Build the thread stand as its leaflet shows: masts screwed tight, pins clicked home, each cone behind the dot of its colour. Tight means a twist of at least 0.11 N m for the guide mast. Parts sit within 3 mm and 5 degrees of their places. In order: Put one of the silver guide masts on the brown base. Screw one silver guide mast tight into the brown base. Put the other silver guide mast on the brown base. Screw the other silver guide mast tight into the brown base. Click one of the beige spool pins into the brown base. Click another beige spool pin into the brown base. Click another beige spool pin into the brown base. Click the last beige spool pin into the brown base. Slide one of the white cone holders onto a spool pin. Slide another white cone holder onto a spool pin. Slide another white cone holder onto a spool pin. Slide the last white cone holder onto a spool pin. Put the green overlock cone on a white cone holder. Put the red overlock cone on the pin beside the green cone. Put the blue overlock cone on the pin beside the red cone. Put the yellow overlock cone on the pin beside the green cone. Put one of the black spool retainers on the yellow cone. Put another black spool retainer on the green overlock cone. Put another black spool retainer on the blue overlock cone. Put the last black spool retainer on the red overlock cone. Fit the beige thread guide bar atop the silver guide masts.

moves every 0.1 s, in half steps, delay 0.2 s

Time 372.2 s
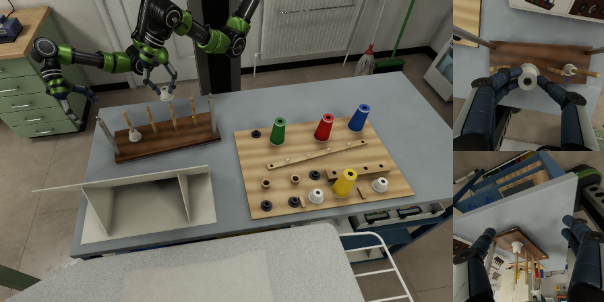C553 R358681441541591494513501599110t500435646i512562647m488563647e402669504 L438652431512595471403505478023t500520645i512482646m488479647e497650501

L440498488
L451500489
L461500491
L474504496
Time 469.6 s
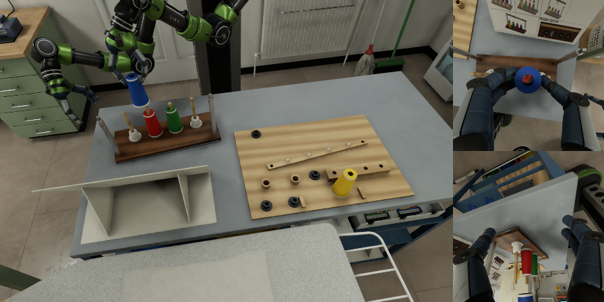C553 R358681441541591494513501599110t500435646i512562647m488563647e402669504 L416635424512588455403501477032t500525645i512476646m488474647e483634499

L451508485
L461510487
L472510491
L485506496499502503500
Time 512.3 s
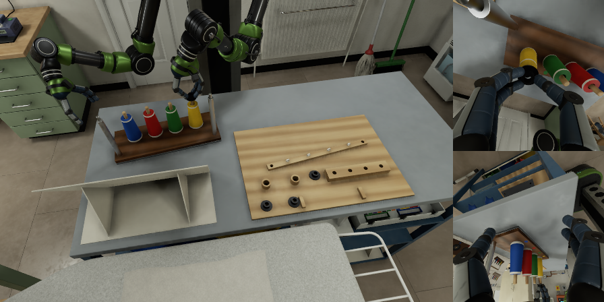C553 R358681441541591494513501599110t500435646i512562647m488563647e402669504 L463660435500600501410501456014t500517645i512485646m488486646e514658499

hold
L502500504
L502502504
L502506504
L502506504
L502508504
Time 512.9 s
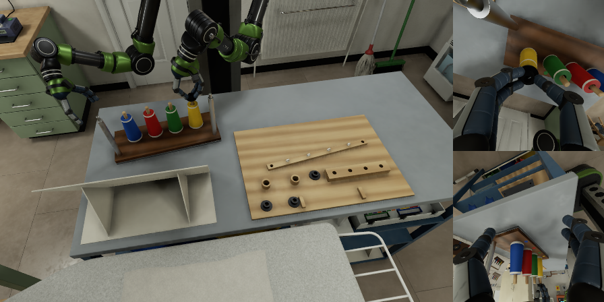C553 R358681441541591494513501599110t500435646i512562647m488563647e402669504 L463660435500600501410501456014t500517645i512485646m488486646e514658500

L502508504
L502512504
L501512502
L501514502
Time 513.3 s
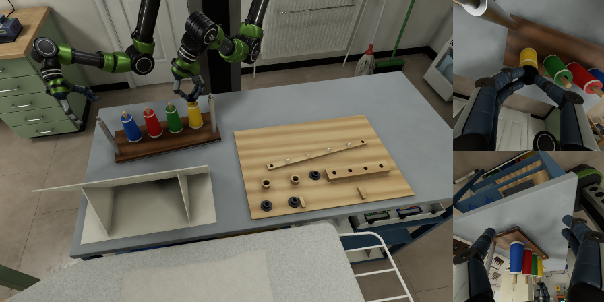C553 R358681441541591494513501599110t500435646i512562647m488563647e402669504 L463662435500600501410501456014t500517645i512485646m488486646e514659500

L501514502
L502516504
L502516504
L502516504
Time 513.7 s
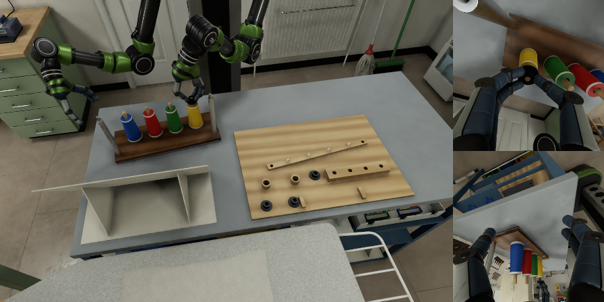C553 R358681441541591494513501599110t500435646i512562647m488563647e402669504 L463665435500600501410501456014t500517645i512485646m488486646e515660501

L502512504
L502510504
hold
hold
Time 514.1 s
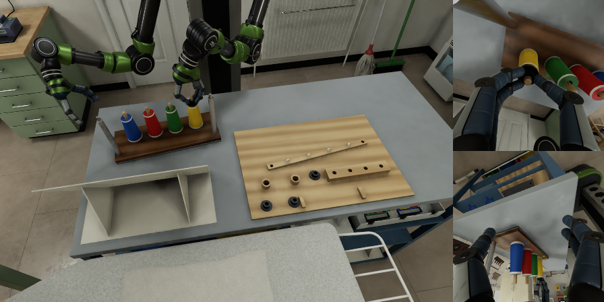C553 R358681441541591494513501599110t500435646i512562647m488563647e402669504 L463667435500600501410501456014t500517645i512485646m488486646e516661503

Lt500496499m500502500
Lt500495499i500504499
Lt500495498
Lt500494498
hold
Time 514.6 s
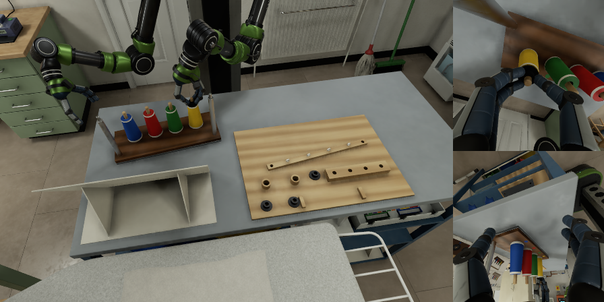C553 R358681441541591494513501599110t500435646i512562647m488563647e402669504 L463667435500600501410501456013t500517645i512486646m488487646e516661503

hold
L501504502
Lt500497499i500502499m500501500
Lt500501500i500501500m500501500
Lt500502500i500498500m500498500
Lt500503500i500497500m500497500
Lt500504500i500495500m500495500
Lt500504500i500493501m500492501
Li500492501m500491501
Li500492501m500491501
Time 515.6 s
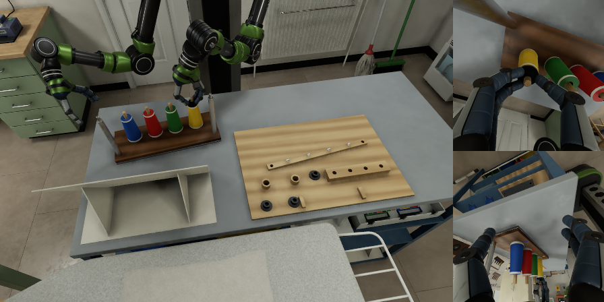C553 R358681441541591494513501599110t500435646i512562647m488563647e402669504 L463667435500600501410501456021t500521645i512483645m488484645e516661503

Li500493501m500492501
Li500494502m500493502
Lm500494502
hold
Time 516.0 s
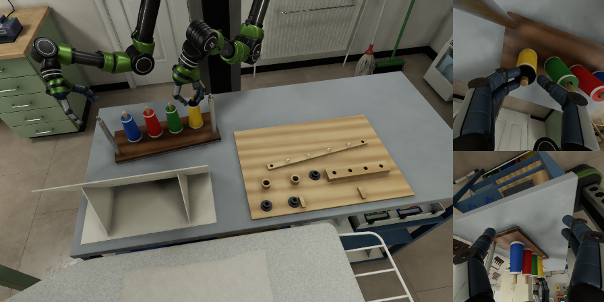C553 R358681441541591494513501599110t500435646i512562647m488563647e402669504 L463667435500600501410501456028t500523645i512477646m488478646e516661502

hold
L503500503t500503500i500494501m500493501
L503494503t500504500i500493501m500492501
L503480503t500504500i500493501m500492501
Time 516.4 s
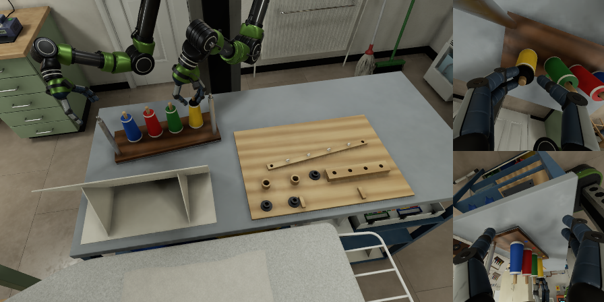C553 R358681441541591494513501599110t500435646i512562647m488563647e402669504 L463667435501600501410501456030t500523645i512476646m488476646e515661502

L503468503i500497501m500499500
L505460502i500502500m500503500
L509460505i500504499m500505499
L516464506
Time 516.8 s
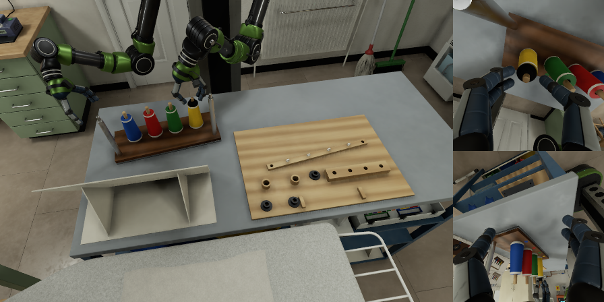C553 R358681441541591494513501599110t500435646i512562647m488563647e402669504 L463663435500600501410501456040t500527645i512470648m488470647e515660501

L527468507497498499500
L545480512
L564490515495496498500
L580502521495494498500
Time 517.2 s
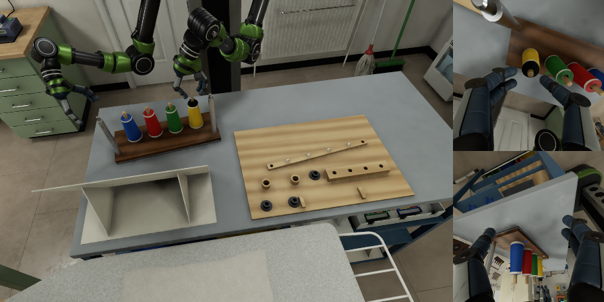C553 R358681441541591494513501599110t500435646i512562647m488563647e402669504 L468658436501600500410500456036t500527645i512474646m488474646e515659500

L591508522494492496500
L599514519494490496500
L601516513494488496500
L599520496497486497500
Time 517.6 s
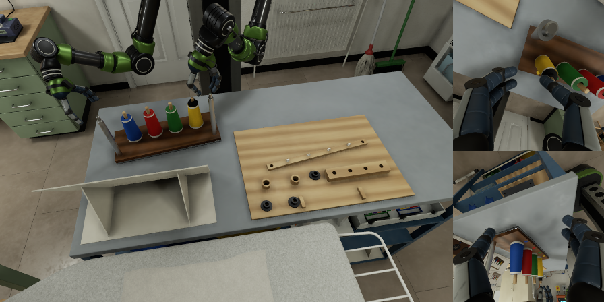C553 R358681441541591494513501599110t500435646i512562647m488563647e402669504 L481659439502600496412500452036t500527645i512474646m488474646e522664504

L596522480499484498500
L596526465500482500500
L596530456502480499500
L597532453500480500500
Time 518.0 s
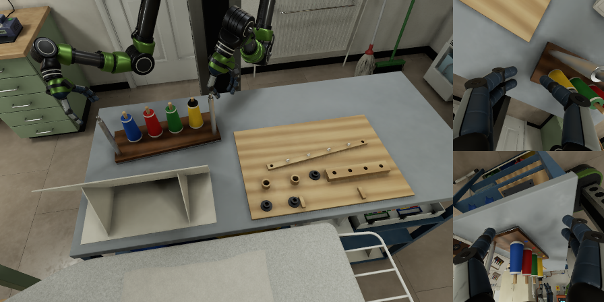C553 R358681441541591494513501599110t500435646i512562647m488563647e402669504 L499663435503600495417500443036t500527645i512474646m488474646e530667507

L597530453500480500500
L596528454500480500500
L592524451500480500500
L588520447500478500500
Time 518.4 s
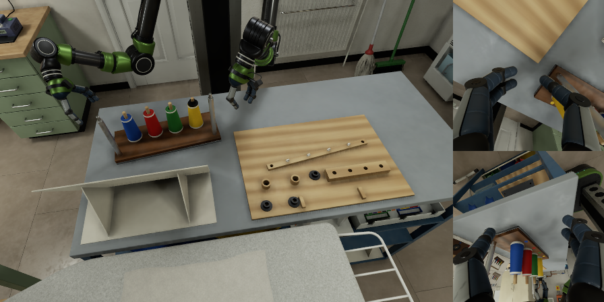C553 R358681441541591494513501599110t500435646i512562647m488563647e402669504 L513668428503600496424500435036t500527645i512474646m488474646e537668506

L584518439501476502500
L581516432501476502500
L579516429501474502500
L578516425501474502500
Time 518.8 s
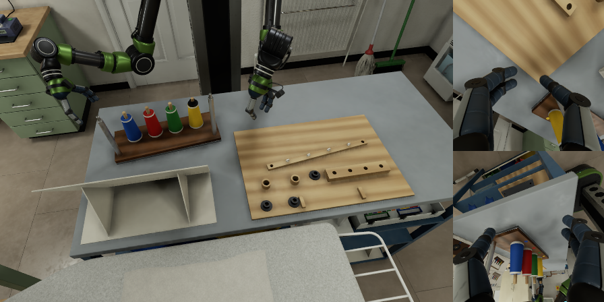C553 R358681441541591494513501599110t500435646i512562647m488563647e402669504 L528672417503600498434500425036t500527645i512474646m488474646e542666503

L576518426501474502500
L576520426501474502500
L576520426500476500500
L578518425498474501500
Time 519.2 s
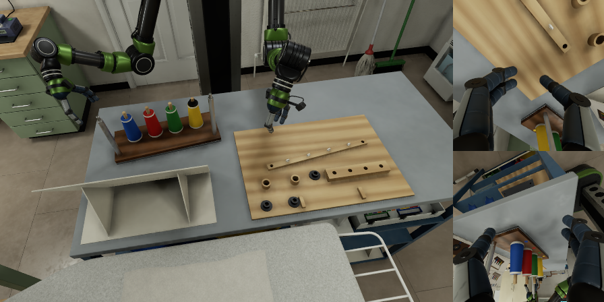C553 R358681441541591494513501599110t500435646i512562647m488563647e402669504 L539675406502600500444501417036t500527645i512474646m488474646e546662496

L578516425498474501500
L580516424499474503500
L580518426499476503500
L575524428501478502500
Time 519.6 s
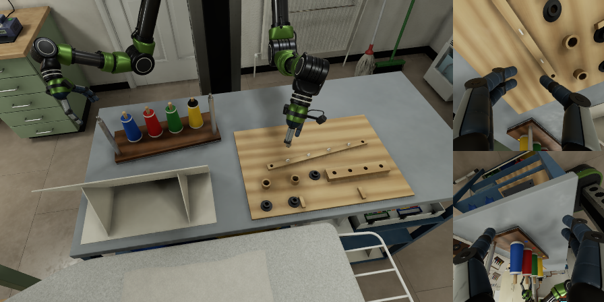C553 R358681441541591494513501599110t500435646i512562647m488563647e402669504 L552678393501600500457501410036t500527645i512474646m488474646e551656488

L568528432500480500500
L558536438498482501500
L549540449497486499500
L537544461497490499500
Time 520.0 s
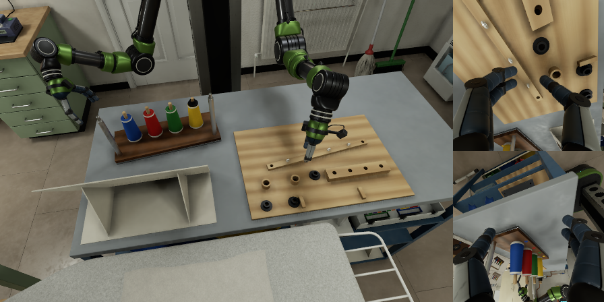C553 R358681441541591494513501599110t500435646i512562647m488563647e402669504 L565683380499600501470501405036t500527645i512474646m488474646e556647480

L527544472497494499500
L518540485
L511536495
L504530500
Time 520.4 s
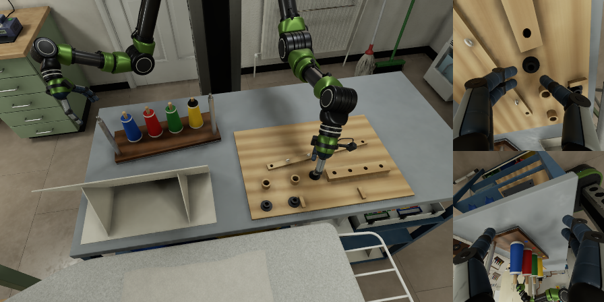C553 R358681441541591494513501599110t500435646i512562647m488563647e402669504 L569690375500600501473501404036t500527645i512474646m488474646e558643477

L503526503
L501516502
L501510502500498500500
hold
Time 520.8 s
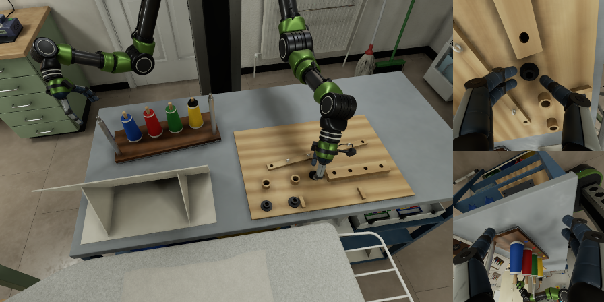C553 R358681441541591494513501599110t500435646i512562647m488563647e402669504 L570695375500600501473500404036t500527645i512474646m488474646e559643477

hold
hold
L501502502t500499500
L503506501t500496499i500503499m500503499
L503510501t500497500i500503500m500503500
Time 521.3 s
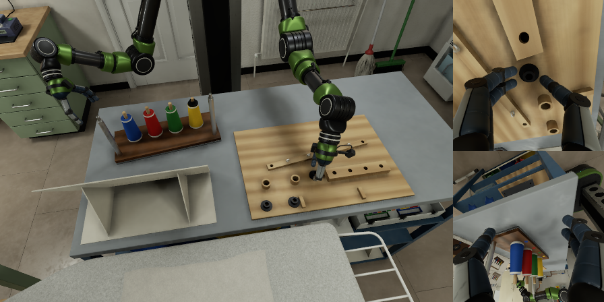C553 R358681441541591494513501599110t500435646i512562647m488563647e402669504 L570695375500600501474501403036t500527645i512474646m488474646e559643477

L503510501t500498500i500502500m500501500
L502508504t500496499i500503500m500503500
L502504504t500499500i500501500m500501500
L502502504t500496499i500503499m500503499
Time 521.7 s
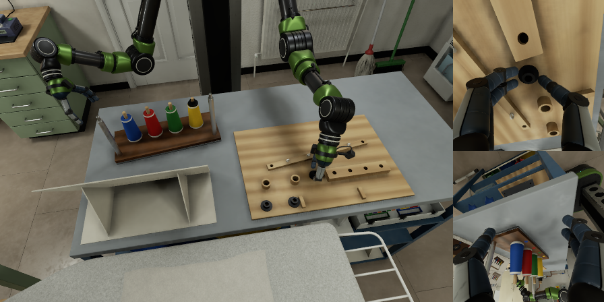C553 R358681441541591494513501599110t500435646i512562647m488563647e402669504 L570697374500600501474501403030t500524645i512476646m488476646e559642476

Lt500495501i500506501m500506501
Lt500498501i500501501m500501501
L501498502t500498500i500502500m500502500
Lt500497500i500503500m500503500
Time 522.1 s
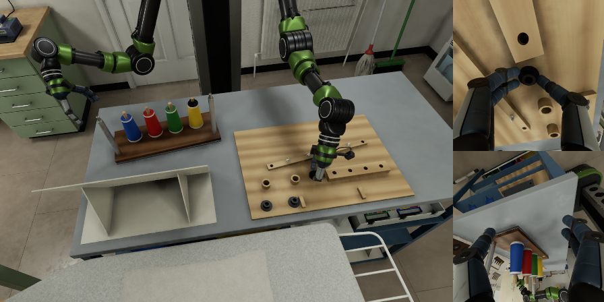C553 R358681441541591494513501599110t500435646i512562647m488563647e402669504 L570698375500600501474501403022t500519645i512480647m488480647e559642477

Lt500495500i500505500m500505500
Li500505500
Lt500497500i500505500m500505500
Lt500498499i500501499m500502499
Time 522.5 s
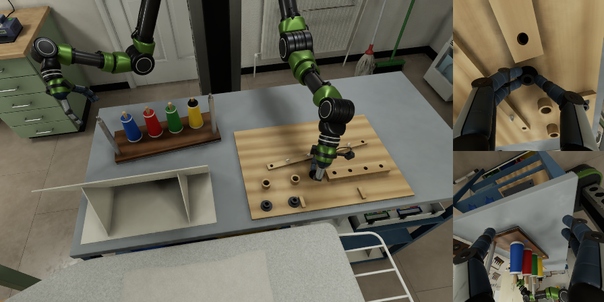C553 R358681441541591494513501599110t500435646i512562647m488563647e402669504 L570698374500600501474501403016t500516645i512483647m488483647e559642477

Li500501499
Lt500495499i500502499m500504499
Lt500495499
Li500503500
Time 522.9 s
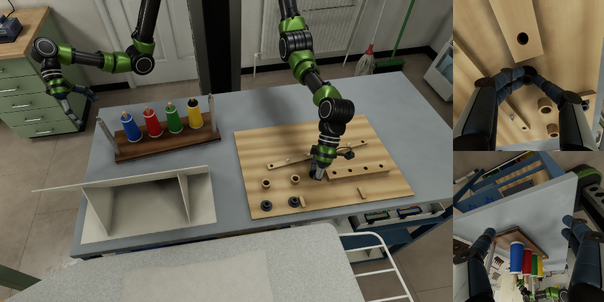C553 R358681441541591494513501599110t500435646i512562647m488563647e402669504 L570698374500600501474501403014t500515645i512485646m488484647e559642477

Li500503499
Lm500505498
hold
hold
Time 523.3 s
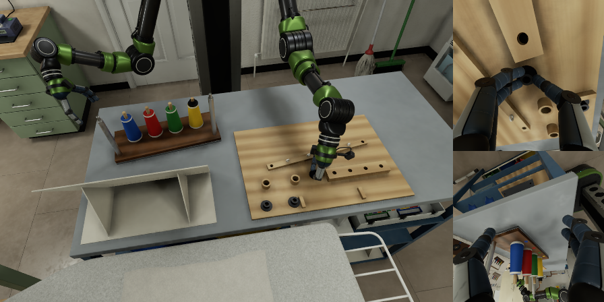C553 R358681441541591494513501599110t500435646i512562647m488563647e402669504 L570698374500600501474501403012t500514646i512486646m488484647e559642477

L501496502
L501492502
L501488502
L501486502
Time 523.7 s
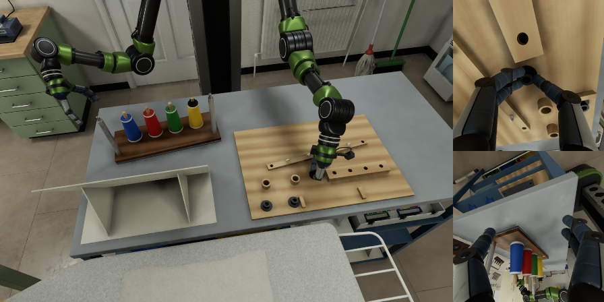C553 R358681441541591494513501599110t500435646i512562647m488563647e402669504 L570698374500600501474501403012t500514646i512486646m488484647e559642476

L502486504
L502486504
hold
L502494504
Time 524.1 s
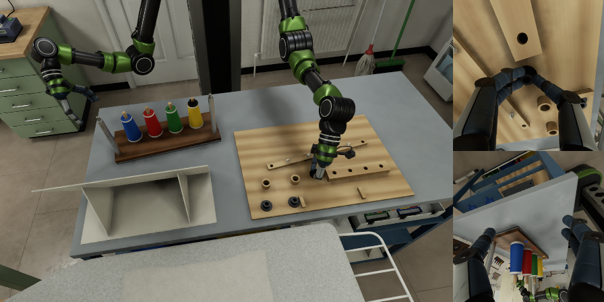C553 R358681441541591494513501599110t500435646i512562647m488563647e402669504 L570695374500600501474500403012t500514646i512486646m488484647e559642476

hold
hold
hold
L500488504
L499478507
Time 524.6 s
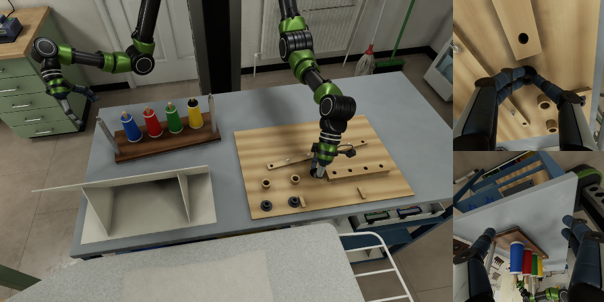C553 R358681441541591494513501599110t500435646i512562647m488563647e402669504 L570695374500600501474501403012t500514646i512486646m488484647e559642476

L496468511500502500500
L491466515500504500500
L482470524500506500500
L472476535500510500500
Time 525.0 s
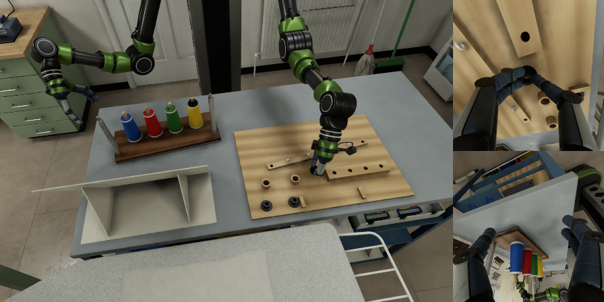C553 R358681441541591494513501599110t500435646i512562647m488563647e402669504 L569691376500600501473500404012t500514646i512486646m488484647e558643477

L460484547500514500500
L451488556500518500500
L445492558501520502500
L443494559501520502500t500495498i500502500
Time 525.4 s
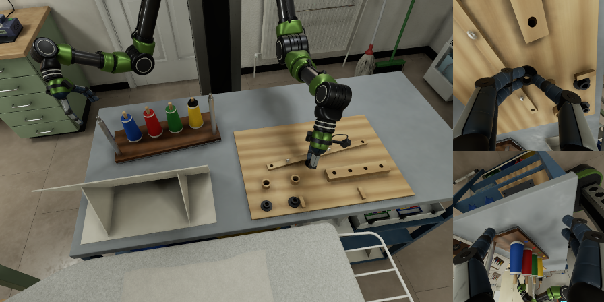C553 R358681441541591494513501599110t500435646i512562647m488563647e402669504 L563688382500600500467500406012t500514646i512486646m488484647e556650482

L445494558501518502500t500494497m500505498
L446496555500518500500i500503499
L446494555500518500500t500495498m500506498
L449494556502520499500i500504499
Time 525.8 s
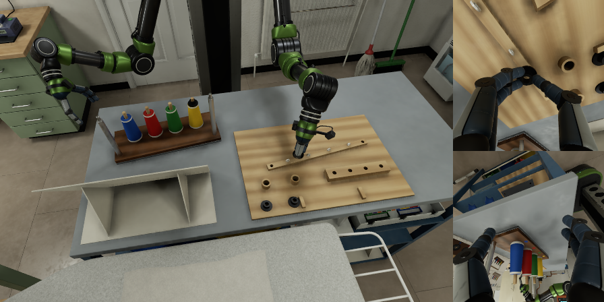C553 R358681441541591494513501599110t500435646i512562647m488563647e402669504 L554687391500600500457500410012t500514645i512485647m488484647e552657489

L447494557503520501500
L446496555503520501500
L445496554501518502500
L443494553500518500500
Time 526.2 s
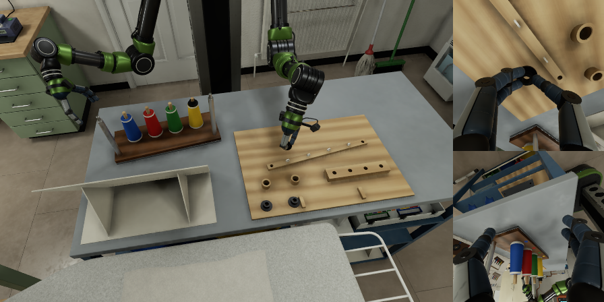C553 R358681441541591494513501599110t500435646i512562647m488563647e402669504 L544686400500600500447500415012t500514645i512486647m488484647e549661495

L443494554500518500500
L441494553500518500500
L442496555501518502500
L441496553501518502500
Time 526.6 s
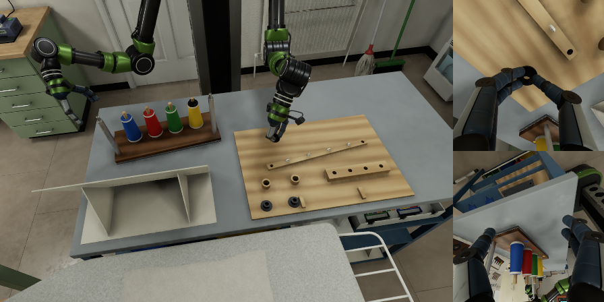C553 R358681441541591494513501599110t500435646i512562647m488563647e402669504 L535685408500600500438500421012t500514645i512486647m488484647e545665501

L442496555501518502500
L443498554500518500500
L447498553500516500500
L450496549502516499500
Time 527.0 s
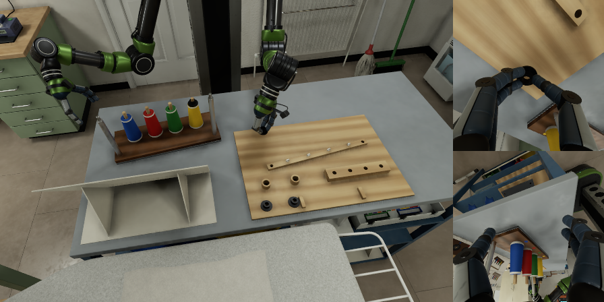C553 R358681441541591494513501599110t500435646i512562647m488563647e402669504 L525685417500600500430500428012t500514645i512486647m488484647e542668506

L456496542503514501500
L459496536501512502500
L468498530501510502500
L476498524500508500500
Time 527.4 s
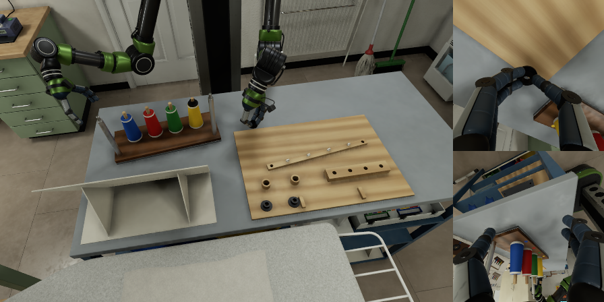C553 R358681441541591494513501599110t500435646i512562647m488563647e402669504 L517685424500600501425501434012t500514645i512486647m488484647e540670510

L485498516
hold
hold
hold
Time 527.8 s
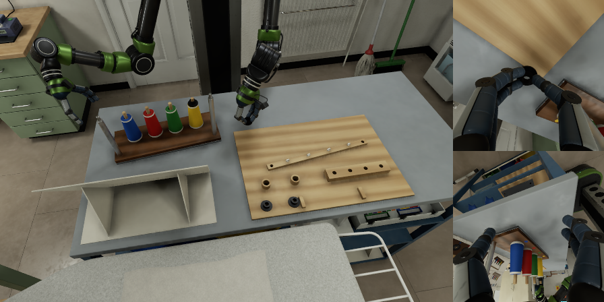C553 R358681441541591494513501599110t500435646i512562647m488563647e402669504 L513685427500600501422501437012t500514645i512486647m488484647e539671512

hold
L496492506500502500500
L490486511498504501500
L481478515
L473472519497506499500
L466466522497506499500
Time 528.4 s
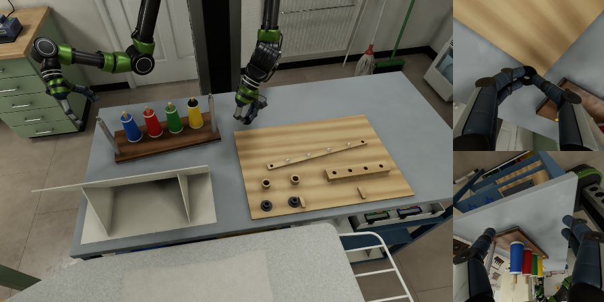C553 R358681441541591494513501599110t500435646i512562647m488563647e402669504 L511683428500600500421500438012t500514645i512486647m488484647e538671512

L461460525497508499500
L456456529497508499500
L451452533499510498500
L450448534497510497500
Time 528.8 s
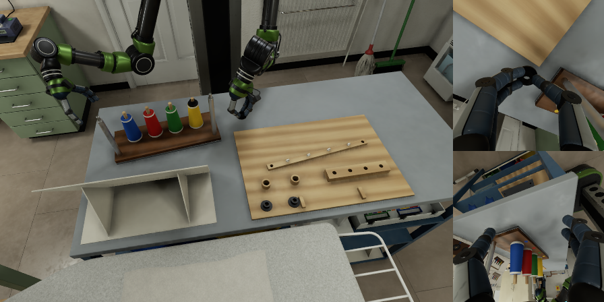C553 R358681441541591494513501599110t500435646i512562647m488563647e402669504 L505677431501600499419500441012t500514645i512486647m488484647e536670512

L448448535497510497500
L447448533497510499500
L445450529497510499500
L441454520500510500500
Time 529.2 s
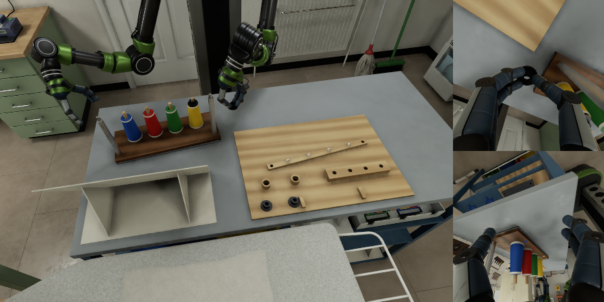C553 R358681441541591494513501599110t500435646i512562647m488563647e402669504 L497670436502600497416500446012t500514645i512486647m488484647e531669510

L437460511500510500500
L433462502503510501500
L431464498503510501500
L430464497501510502500
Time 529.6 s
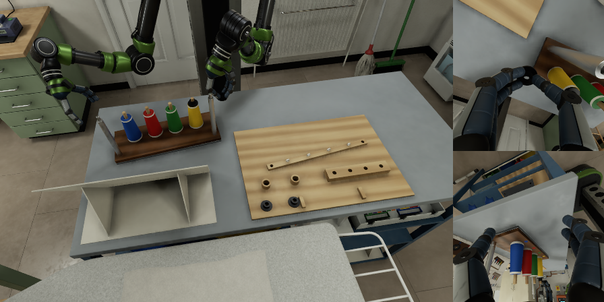C553 R358681441541591494513501599110t500435646i512562647m488563647e402669504 L487663439503600496413500451012t500514645i512486647m488484647e525666506

L430468497501510502500
L429476493501510502500
L428484491501510502500
L426490488501508502500
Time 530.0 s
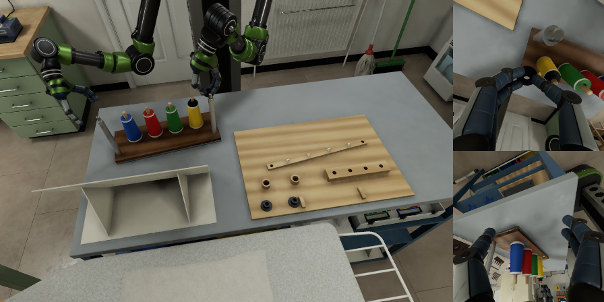C553 R358681441541591494513501599110t500435646i512562647m488563647e402669504 L474657437502600497410501456012t500514645i512486647m488484647e518661501

L426494483501508502500
L426496483501508502500
L429496480501508502500
L430498481501508502500t500496499i500504498
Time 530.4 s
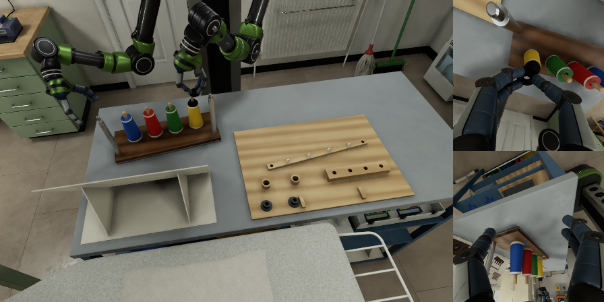C553 R358681441541591494513501599110t500435646i512562647m488563647e402669504 L463656435502600498408501460012t500514645i512486647m488484647e512656498

L433500482
L440506488500504500500
L448510491t500496499i500503499m500505499
L460510494t500497499i500502500m500504499
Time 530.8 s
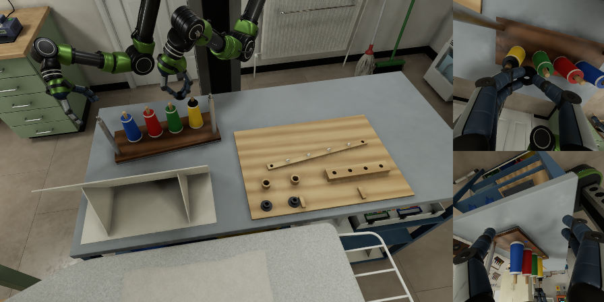C553 R358681441541591494513501599110t500435646i512562647m488563647e402669504 L451656431501600499407501464012t500514645i512486646m488485646e506651495

L468508497
L482506499
L492506502
L499506503
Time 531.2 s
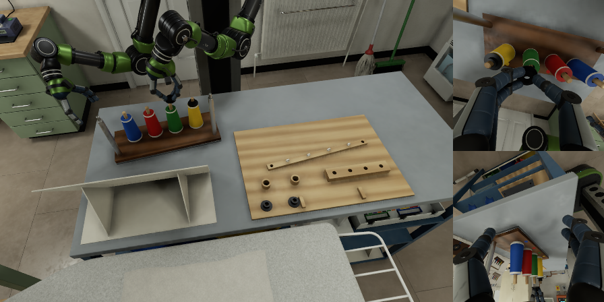C553 R358681441541591494513501599110t500435646i512562647m488563647e402669504 L443658430502600499407501465012t500515645i512486647m488485647e503649495

hold
L503502503
hold
hold
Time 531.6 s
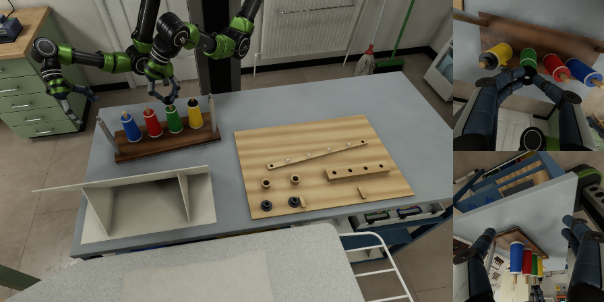C553 R358681441541591494513501599110t500435646i512562647m488563647e402669504 L443659430501600499407501465012t500515645i512486647m488485647e503649495

hold
L503500501
hold
L503504501
L503504501
L503506503
